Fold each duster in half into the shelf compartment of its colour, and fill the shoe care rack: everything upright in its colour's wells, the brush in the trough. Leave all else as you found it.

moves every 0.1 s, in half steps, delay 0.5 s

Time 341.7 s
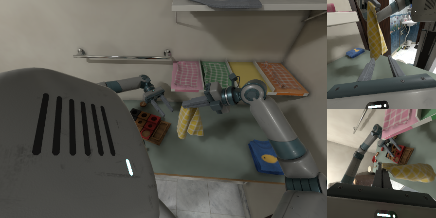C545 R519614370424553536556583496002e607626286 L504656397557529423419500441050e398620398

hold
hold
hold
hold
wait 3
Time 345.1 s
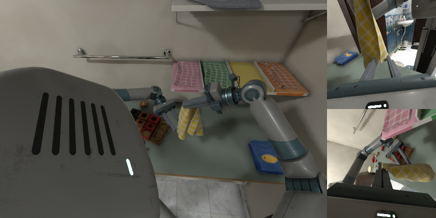C545 R519614370424553536556583496002e607626286 L518664375550528418415500448040e406627398

L501498497500500500488
hold
hold
hold
L501498497500500500492
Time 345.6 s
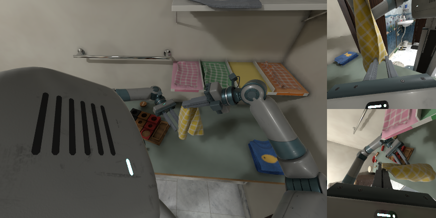C545 R519614370424553536556583496002e607626286 L518664375550528418415500448027e406627398

hold
hold
hold
L501498497500500500495
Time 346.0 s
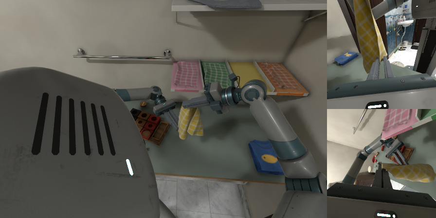C545 R519614370424553536556583496002e607626286 L518664375550527418415500448015e406627398

hold
hold
hold
hold
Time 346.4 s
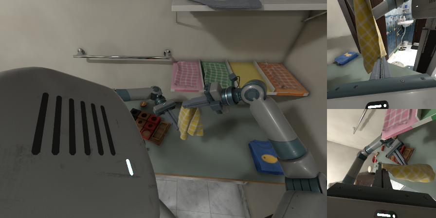C545 R519614370424553536556583496002e607626286 L518664375550527418415500448005e406627398

hold
hold
hold
hold
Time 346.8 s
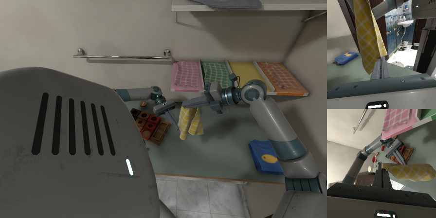C545 R519614370424553536556583496002e607626286 L518664375550527418415500448002e407627398

hold
hold
hold
hold
